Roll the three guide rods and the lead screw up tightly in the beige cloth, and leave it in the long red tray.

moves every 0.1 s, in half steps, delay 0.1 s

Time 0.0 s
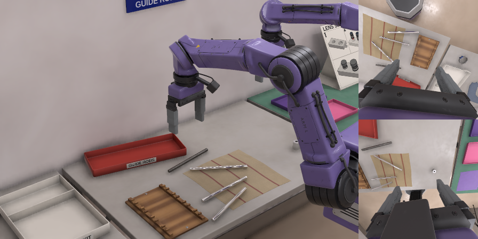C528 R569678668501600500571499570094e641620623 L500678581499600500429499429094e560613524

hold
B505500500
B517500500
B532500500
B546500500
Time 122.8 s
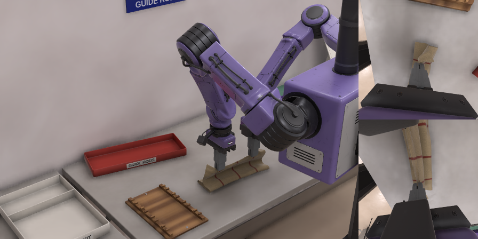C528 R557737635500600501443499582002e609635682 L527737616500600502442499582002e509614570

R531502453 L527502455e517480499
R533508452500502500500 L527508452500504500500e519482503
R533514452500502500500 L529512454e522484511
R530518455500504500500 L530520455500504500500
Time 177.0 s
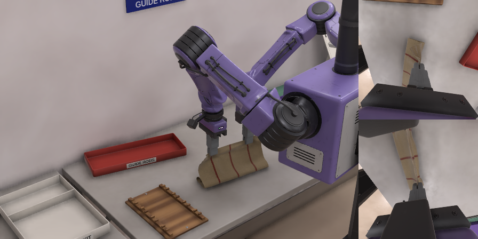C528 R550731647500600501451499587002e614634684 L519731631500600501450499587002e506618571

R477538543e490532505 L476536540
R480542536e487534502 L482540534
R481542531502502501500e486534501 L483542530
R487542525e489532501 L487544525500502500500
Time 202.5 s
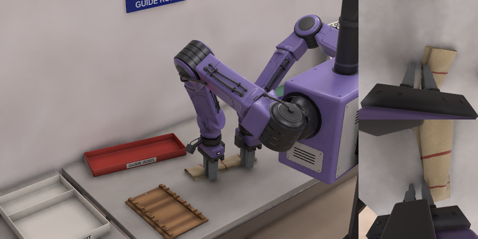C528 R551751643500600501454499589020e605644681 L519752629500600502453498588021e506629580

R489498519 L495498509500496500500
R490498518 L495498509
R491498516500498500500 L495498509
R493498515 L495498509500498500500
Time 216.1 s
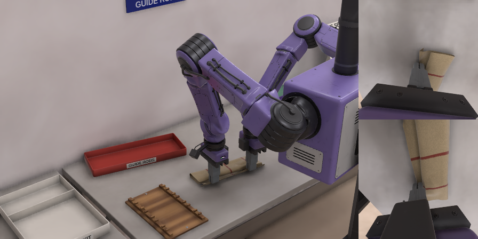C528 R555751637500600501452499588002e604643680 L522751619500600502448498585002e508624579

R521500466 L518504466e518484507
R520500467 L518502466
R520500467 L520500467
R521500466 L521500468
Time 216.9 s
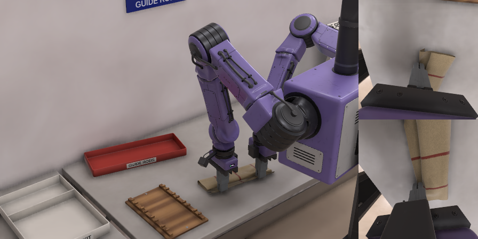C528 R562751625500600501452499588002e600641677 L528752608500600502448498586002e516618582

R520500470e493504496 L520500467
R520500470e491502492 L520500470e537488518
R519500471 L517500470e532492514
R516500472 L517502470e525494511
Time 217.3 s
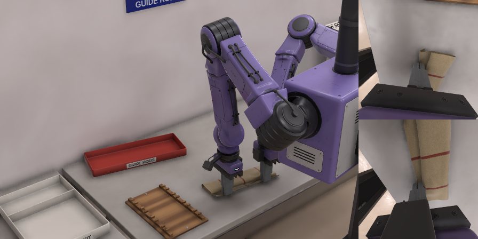C528 R566752620500600501452499588002e597642675 L532752603500600502448498586002e524615586

R515500473 L516502472e519496508
R516500474 L518502473
R516500474 L517502477
R515500476 L514502478
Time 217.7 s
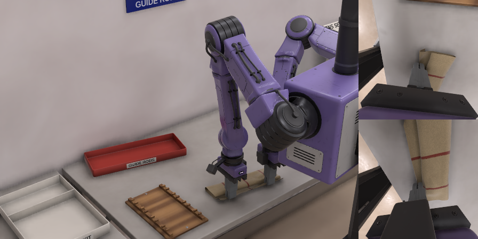C528 R568752615500600501452499588002e595642673 L535752598500600502448498586002e524615586

R511500478 L510502479
R510500482 L511500481
R510500485 L511500483
R509500489 L509500486
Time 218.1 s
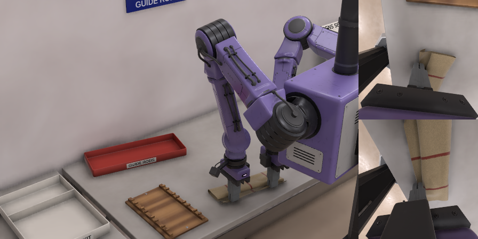C528 R569752612500600501452499588002e594642672 L536752595500600502448498586002e520616584

R506498490 L507502488
hold
hold
R501500498 L500500497
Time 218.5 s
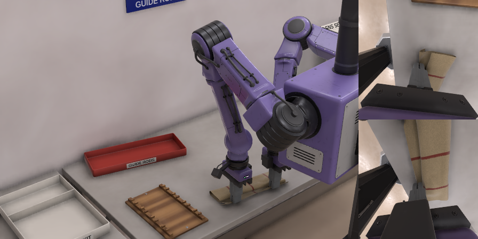C528 R570752611500600501452499588002e593642671 L537752594500600502448498586002e517617582

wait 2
R500498500 L500498500
R500494500 L500494500
R499490502 L499490502500502500500
R499486502 L499488502
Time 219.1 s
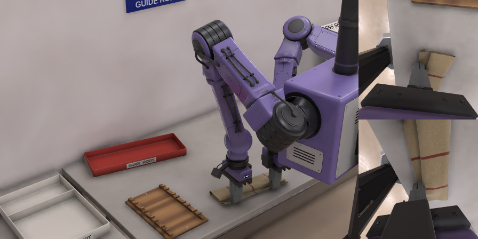C528 R570751611500600501452499588002e593641671 L537751594500600502448498586002e518616582

R500484503 L499484502
R499482504 L500484503500502500500
R498480506e514490512 L499480504
R498480506500502500500 L498480506500504500500
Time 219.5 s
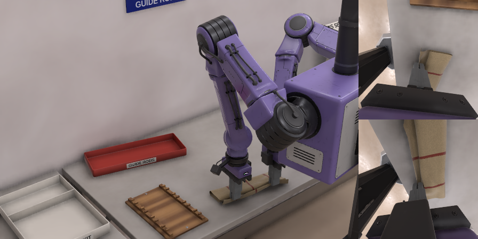C528 R570749611500600501452499588002e594639671 L537749594500600503449498586002e521613582

R496478507 L496476507498504499500e556468508
R495476509 L495476509e549472504
R495474509 L495476512500504500500e519478490
R494474510 L494478513e482486475
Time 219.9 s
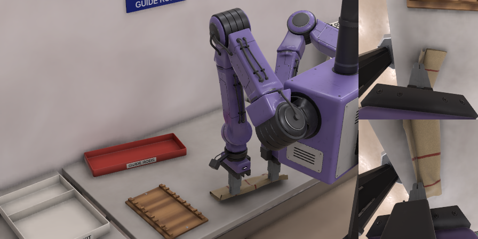C528 R569744613500600501453499588002e597637673 L536745596500600502451498587002e530607583

R491476514 L494478513e458492462
R490478515 L491478514e453496460
R490480518 L491478516
R492480519 L490478518
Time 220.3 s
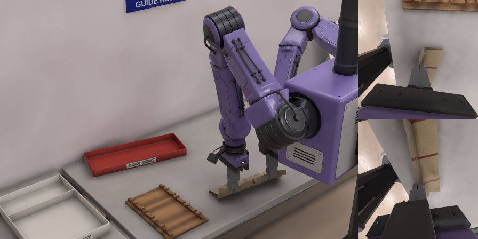C528 R568741615500600501453499588002e599635674 L535741598500600502452498588002e525606578

R493480518 L490480518
R493478518 L490480515
R493478515 L491480514
R494478513 L493478515
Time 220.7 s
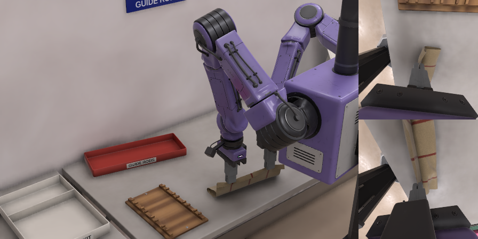C528 R567737618500600501453499588002e602632676 L533738601500600502452498588002e518606572

R495480512 L494478513
R495480512 L494478513
R495480509 L494480510
R495482509 L495482509
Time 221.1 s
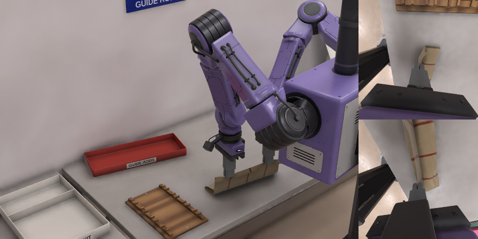C528 R565734621500600501453499588002e605630677 L532734604500600502452498588002e515605567

R495484509 L496484507
R496486507 L498486506
R498488506 L499488504
R497490503 L500490503
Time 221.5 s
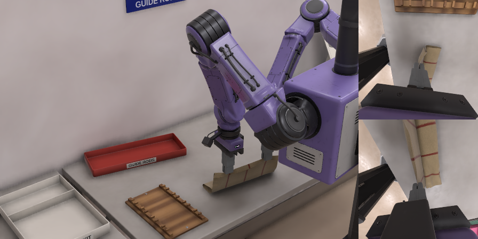C528 R565731622500600501453499588002e606628677 L531732605500600502452498588002e514604565

R499494502
L500496500
hold
hold
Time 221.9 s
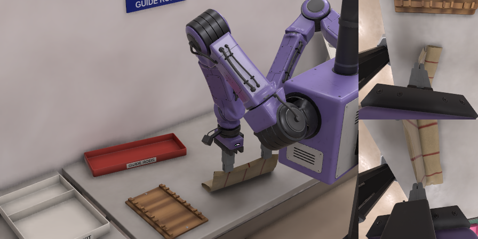C528 R564730622500600501453499588002e607628677 L531731605500600502452498588002e514604564

hold
R500496500 L499498502
R499494502 L497494503
R499490504 L496490505
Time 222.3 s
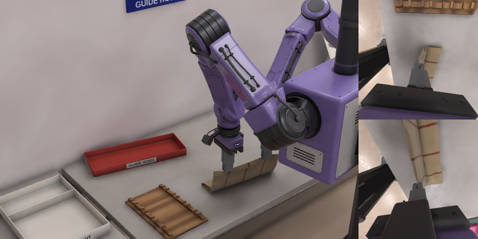C528 R564730622500600501453499588002e607628677 L531730605500600502452498588002e514604564

R498488506 L496488505
R496486507e512500507 L496486507
R496484507 L496484507
R497482510 L495480509
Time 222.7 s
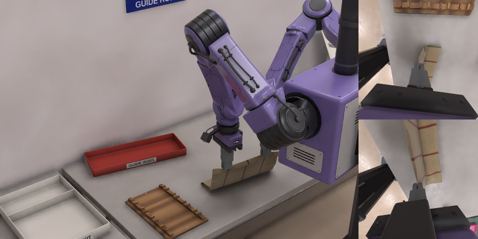C528 R564728624500600501453499588002e609627678 L530728606500600502452498588002e513604562

R497482510 L495480509
R497480510 L495480509
R495480509 L496480507
R495480509 L495480509
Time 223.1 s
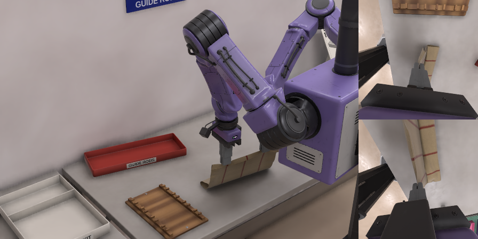C528 R563725625500600501453499588002e611626679 L529725608500600502452498588002e512603559

R495482509 L495482509
R496482507 L496484507
R496484507 L498486506
R498488506 L498488506
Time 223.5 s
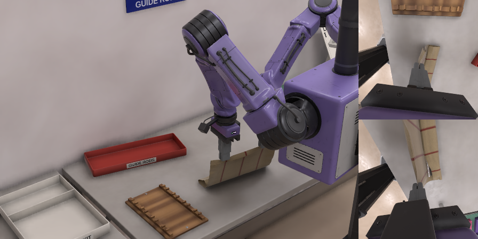C528 R562722627500600501453499588002e613625679 L529722609500600502452498588002e512603558

R499490504 L497490503
L499494502
hold
hold
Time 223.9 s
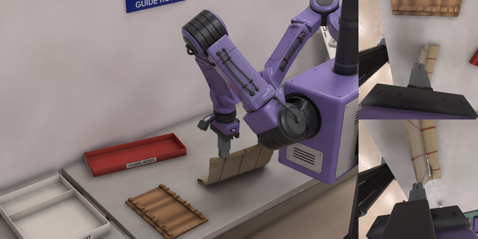C528 R562721627500600501453499588002e614624679 L528721610500600502452498588002e512602557

hold
hold
hold
R500498500 L500498500
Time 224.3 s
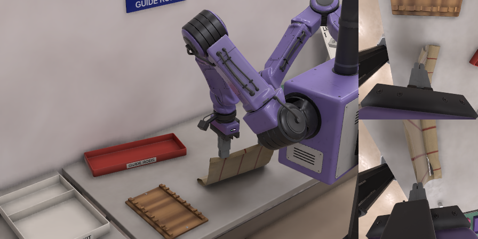C528 R562721627500600501453499588002e614624679 L528721610500600502452498588002e512602557

R500496500 L500496500
R500492500 L500492500
R500490500 L500490500
R500488500 L500488500
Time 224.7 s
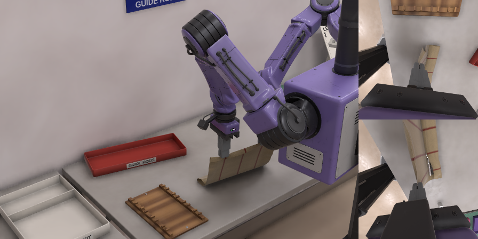C528 R562720627500600501453499588002e614623679 L528720610500600502452498588002e512602557

R500488500 L500488500
R500486500 L497488500
R500488500 L498490499
R500490500 L500490500
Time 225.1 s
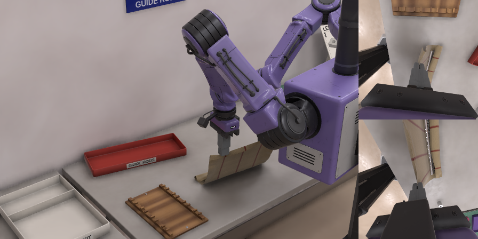C528 R562718628500600501453499588002e615622679 L528718610500600502452498588002e512602555

R500492500 L500492500
hold
hold
hold
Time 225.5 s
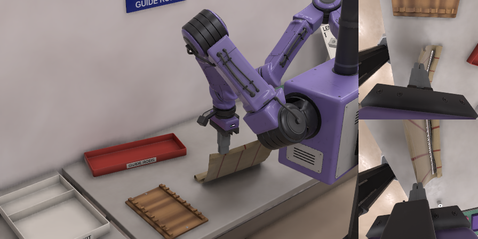C528 R562717628500600501453499588002e615622679 L528717610500600502452498588002e512601554

hold
R499496504e505506507 L499498502
R497494510 L496494507
R494494516 L494492513
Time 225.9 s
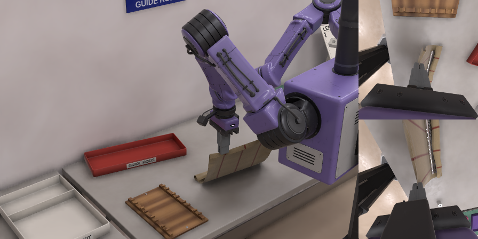C528 R561717628500600501453499588002e616622680 L528717611500600502452498588002e512601554

R492494519 L492490519
R491492524 L489490522
R488490527 L487490525
R485488530 L483490530
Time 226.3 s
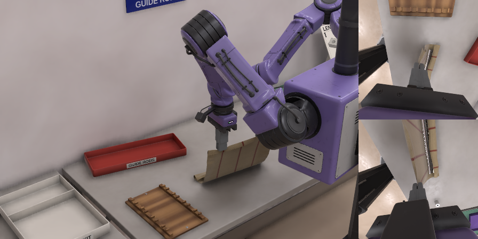C528 R560716632500600501453499588002e618623681 L526715614500600502452498588002e511602555

R481490531 L483490533
R480492533 L482490534
R480494536e508512509 L480492536
R480494536 L480494536
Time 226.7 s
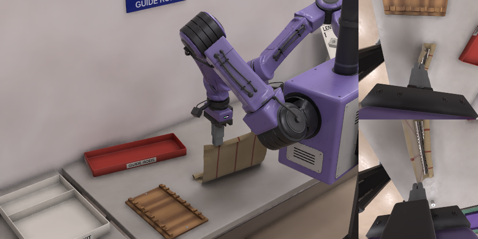C528 R557714637500600501453499588002e619623681 L523714619500600502452498588002e510603557

R482496537 L482496534
R482496537 L483498533e490516515
R483498536 L483498530
R483500530 L484498528
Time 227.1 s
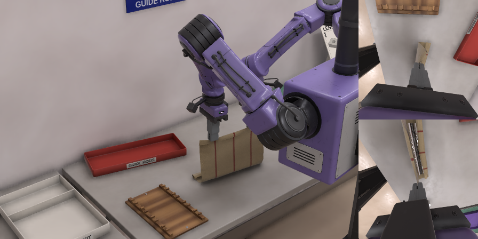C528 R554714643500600501453499588002e620625683 L520714625500600502452498588002e509606560

R485502527 L485498527
R489502522 L489500522
R493502518 L491502516
hold
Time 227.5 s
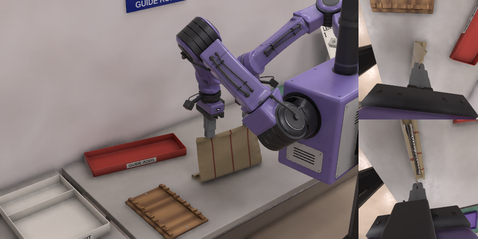C528 R551714648500600501453499588002e620626684 L518714630500600502452498588002e508608563

L497500503
hold
R500498500
hold
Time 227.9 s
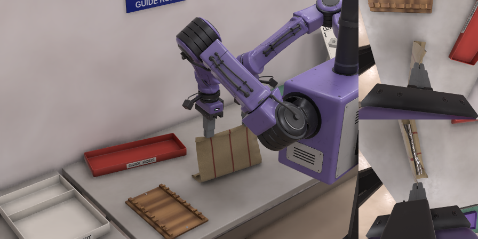C528 R551714648500600501453499588002e620626684 L517714630500600502452498588002e508609563

hold
hold
hold
hold
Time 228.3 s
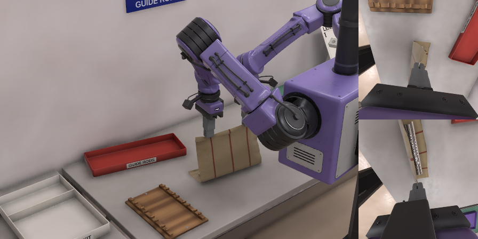C528 R551714649500600501453499588002e620626684 L517714630500600502452498588002e508609563

hold
hold
hold
hold
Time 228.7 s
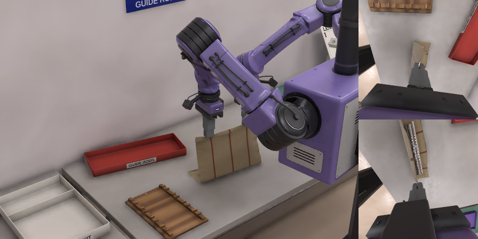C528 R551714649500600501453499588002e620626684 L517714630500600502452498588002e508609563

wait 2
R504498495 L502500494
R507498488 L505500488
R511498481 L510500479
R513498475e498498499 L513502472
R517500470 L517502467
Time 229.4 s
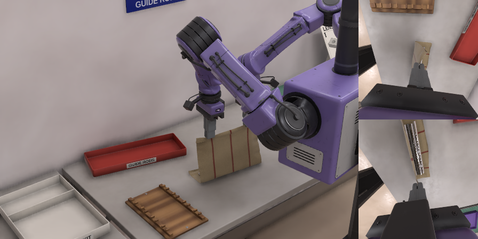C528 R552714647500600501453499588002e620625683 L518714628500600502452498588002e508608562

R521502466 L520502464
R522504461 L522506461
R525506455 L523508457
R526508454 L524512453
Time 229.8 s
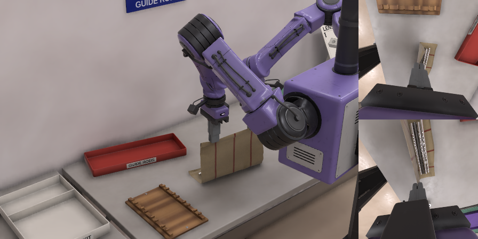C528 R556714640500600501453499588002e619624682 L522715621500600502452498588002e510605558

R527512452e488498493 L526514451
R526516451 L528516451
R527522449 L530520449
R527526447 L530524449e507492495
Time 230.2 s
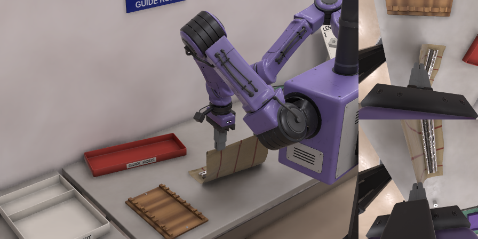C528 R559717632500600501453499588002e618623681 L526717614500600503452498588002e511603556

R528530448 L530530449
R528534448 L527534452
R526538451e463512485 L524538453
R526544454 L523542457
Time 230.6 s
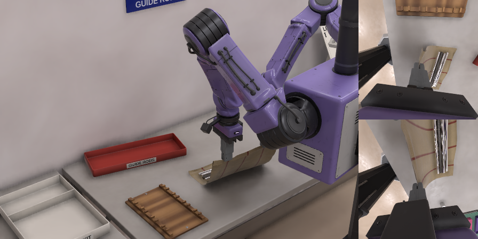C528 R564722623500600501453499588002e612623678 L531722606500600502452498588002e512601556

R523548457 L522546458
R522550461 L521550463
R520552464 L520552464
R517552467e460530482 L516552469
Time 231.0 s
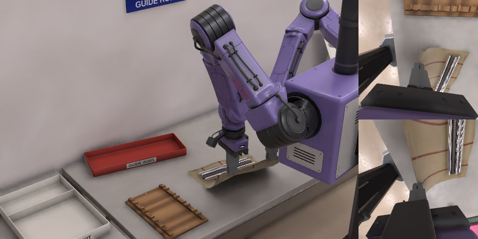C528 R568731615500600501453499588002e603627674 L535731598500600502452498588002e518601565

R515554473 L513552472
R511552478 L511552478e575516582
R510550482 L510550482e579522583
R507544485 L509546486e519534552
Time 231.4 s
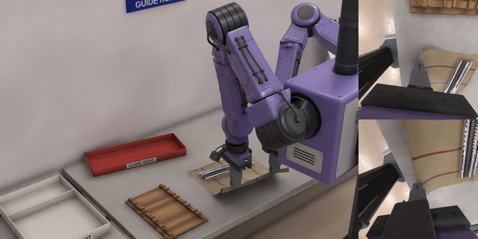C528 R570740611500600501453499588002e597632671 L537741594500600502452498588002e530603579

R506542487 L509544489e458546522
R502538491 L504540493e425550502
R501536493 L501538496e433548499
R501530496 L501530496e450540500
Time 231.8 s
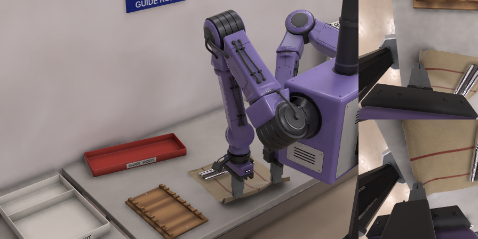C528 R571747609500600501453499588002e593637669 L538748592500600502452498588002e522611582

R503524500 L503522497e464532499
L501512498e482520500
L500506500e490510499
Le497504500
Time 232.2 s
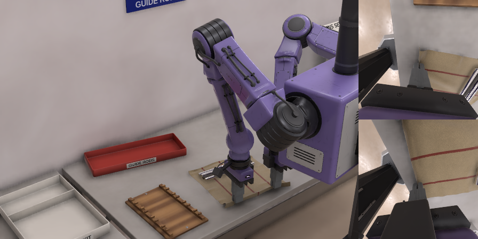C528 R571750609500600501453499588002e592639669 L538751592500600502452498588002e518615582

hold
R500500500
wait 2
R500500500500500500514
R500500500500500500510
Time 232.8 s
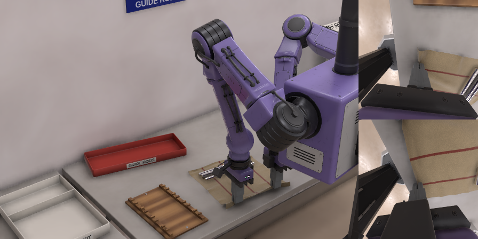C528 R571750609500600501453499588002e592640669 L538751592500600502452498588002e518615582

hold
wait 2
R500492500
R497484500
R490472505
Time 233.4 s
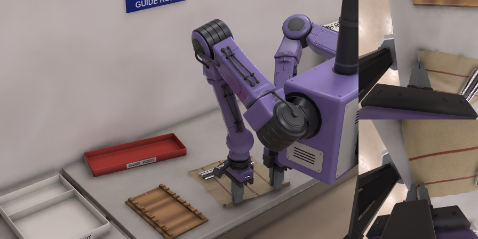C528 R571750609500600501453499588012e592639669 L538751592500600502452498588002e518615582

R483466511
R472464521498500499500
R463466529e526486522
R456470536497500497500
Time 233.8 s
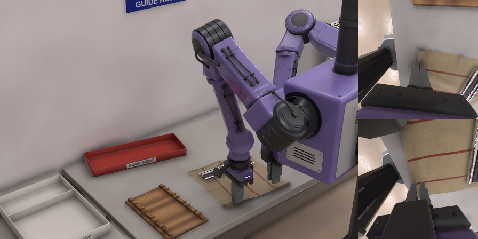C528 R569745611500600501453499588012e594635670 L538751592500600502452498588002e518615582

R451472540494500498500
R443478543494500498500
R436482545493500496497e519514521
R430488549e511524517
